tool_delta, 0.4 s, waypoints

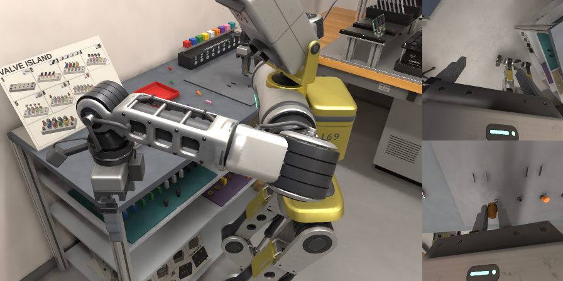R 157 716 1519, 0 100 1, 52 -1 86, 21. L -152 488 469, 0 100 0, 0 0 100, 110. Base. Camera 805, 0 59 81, 100 -1 0

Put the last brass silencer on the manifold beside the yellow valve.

R529423493501500427494 L500500500 B500500500
